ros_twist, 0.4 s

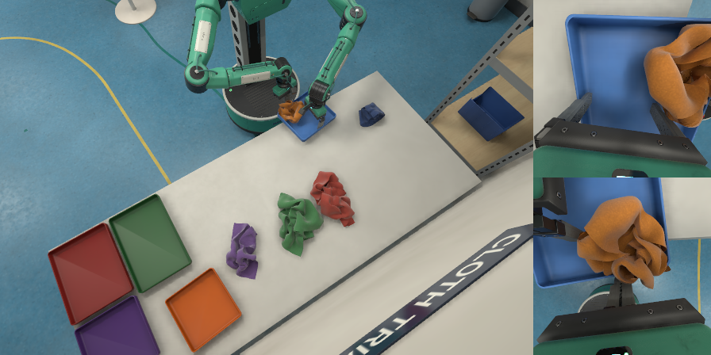R 524 -146 801, 23 2 -97, 13 -99 1, 2. L 664 -85 797, 1 0 -100, -100 1 -1, 108. Base. Camera 1210 -664 2015, -31 17 -94, 52 85 -1

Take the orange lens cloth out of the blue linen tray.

right_twist: {linear: {x: -0.001, y: 0.005, z: -0.003}, angular: {x: 0.00, y: 0.00, z: 0.00}}
right_gripper: {position: 0.000}
left_twist: {linear: {x: 0.000, y: 0.000, z: 0.000}, angular: {x: 0.00, y: 0.00, z: 0.00}}
left_gripper: {position: 0.108}
cmd_vel: {linear: {x: 0.000, y: 0.000}, angular: {z: 0.000}}
